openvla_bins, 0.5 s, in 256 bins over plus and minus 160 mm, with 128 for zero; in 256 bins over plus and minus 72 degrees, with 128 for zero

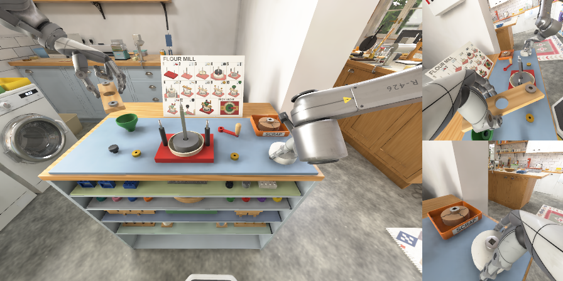R 260 36 503, -21 36 91, 91 -27 32, 59, tips 10 -2 135, 17 99 136, 7 47 70, -11 44 62. L -322 -156 443, 16 88 45, -82 37 -44, 43, tips 14 -21 134, 25 -80 136, 7 -80 136, -11 -47 60. Camera 381, 0 -77 -63

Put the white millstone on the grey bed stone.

128 105 109 128 128 128 110 128 128 128 128 128 128 128 128 127 128 130 126 128 128 128 128 128 128 70 127 128 128 128 128 128 128 128 128 128 128 128
